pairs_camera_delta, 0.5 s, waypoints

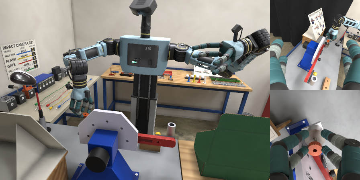R -250 105 826, -5 92 39, 51 -32 80, 20, tips 18 -18 131, 19 18 131, -19 20 132, -19 -21 132. L 252 -111 626, -95 31 -7, -24 -56 79, 112, tips 18 66 131, 19 -66 131, -19 -66 131, -19 66 131. Base. Camera 1513, 4 -92 -39

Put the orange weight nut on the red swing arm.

R: position x=-1 y=+9 z=+4 grip=+1 thumb thumb_x=+0 thumb_y=+0 thumb_z=+0 index index_x=+0 index_y=+0 index_z=+0 middle middle_x=+0 middle_y=-24 middle_z=-10 ring ring_x=+0 ring_y=+23 ring_z=-9 | L: position x=+0 y=+0 z=+0 thumb thumb_x=+0 thumb_y=+0 thumb_z=+0 index index_x=+0 index_y=+0 index_z=-1 middle middle_x=+0 middle_y=-1 middle_z=+0 | base forward=+0 left=+0 turn_left=+0.0
